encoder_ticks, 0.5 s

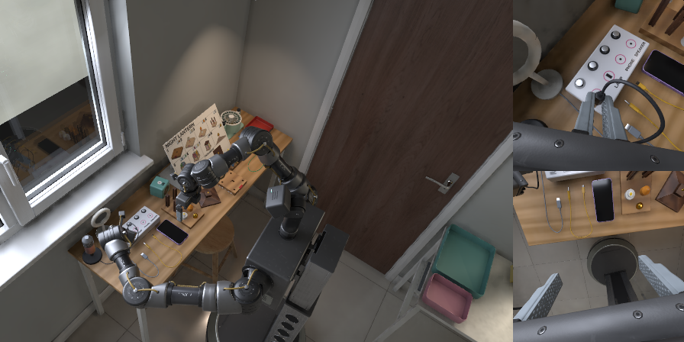R joints 142 -9 -114 85 -60 54 -172, 454 53 355, 0 0 -100, 0 -100 0, 110. L joints 80 30 -70 68 -68 3 50, 691 172 121, 27 -53 -81, -95 -30 -12, 12. Torso joints 636. Base. Camera -43 867 1744, 19 -63 -76, -88 -46 15
3662,1940,750,3011,1366,2660,88,110,2954,2395,1250,2827,1274,2086,2615,12,636,0,0,2048

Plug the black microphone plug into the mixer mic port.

3662,1940,750,3011,1366,2660,88,110,2914,2379,1279,2785,1309,2099,2672,0,636,0,0,2048
